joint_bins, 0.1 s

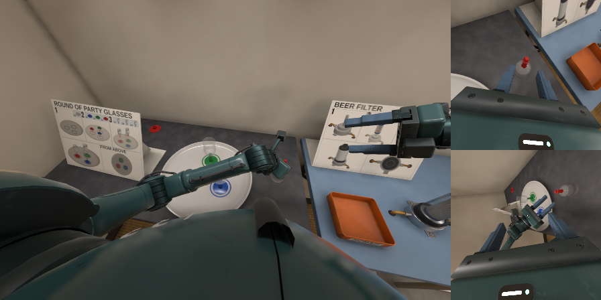R joints 64 81 -62 114 130 -52 24, 436 -227 341, 28 80 -54, 5 -57 -82, 88. L joints 36 8 -61 101 15 -70 29, 469 -105 144, 55 -45 -70, -64 -77 0, 44. Torso joints 475. Base. Camera 105 18 599, 64 15 -76, 23 -97 0

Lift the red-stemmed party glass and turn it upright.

128 128 128 128 128 128 128 204 128 128 128 127 128 129 128 103 128 128 128 128
